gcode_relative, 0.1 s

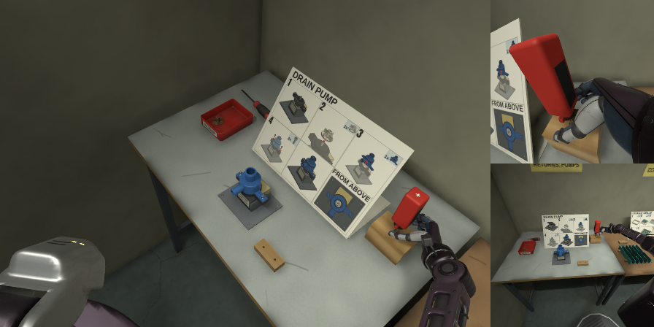R 682 -281 107, 26 78 -57, 95 -32 -1, 69, tips 13 -1 104, 18 81 105, 4 81 105, -10 81 102, -23 82 89. Base. Camera 85 -197 891, 54 35 -77, 54 -84 0

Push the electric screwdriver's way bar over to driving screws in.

G91 G1 X-3.7 Y1.4 Z0.0 A0.0 B0.0 C0.0 S70.2
